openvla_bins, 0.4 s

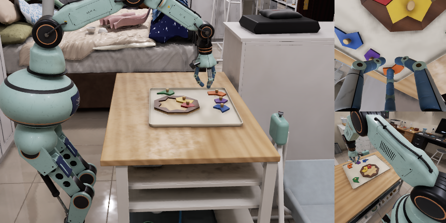R 184 -128 1815, 8 90 43, -24 -40 88, 25, tips 0 -21 146, 18 10 147, -18 10 146. Base. Camera 661, 1 -92 -39

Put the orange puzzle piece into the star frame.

145 122 148 131 169 144 46 128 128 128 128 128 128 128 128 128 128 128 128
